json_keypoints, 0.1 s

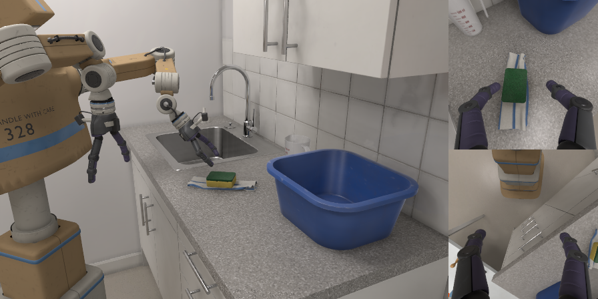R 281 38 198, 0 0 -100, 0 100 0, 126, tips 0 -74 146, 0 74 147. L 430 383 117, 63 12 -76, 19 -98 1, 80, tips 0 49 146, 0 -48 147. Camera 893 -703 567, -34 88 -34, 93 36 -1
{"right": {"points": [281.4, 38.6, 317.6, 281.4, -34.7, 197.7, 281.3, 111.4, 197.4], "thumb": [0.0, -74.4, 146.1], "index": [0.0, 73.6, 146.7]}, "left": {"points": [354.1, 369.4, 208.4, 439.7, 334.0, 117.2, 420.8, 432.5, 116.2], "thumb": [0.0, 48.7, 146.1], "index": [0.0, -48.3, 146.8]}}

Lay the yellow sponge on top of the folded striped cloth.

{"right": {"points": [282.0, 38.3, 317.5, 281.9, -34.9, 197.6, 281.7, 111.2, 197.4]}, "left": {"points": [354.1, 340.4, 247.0, 429.9, 300.7, 149.1, 416.1, 400.0, 149.5], "thumb": [0.0, 48.6, 146.1], "index": [0.0, -49.1, 146.2]}}
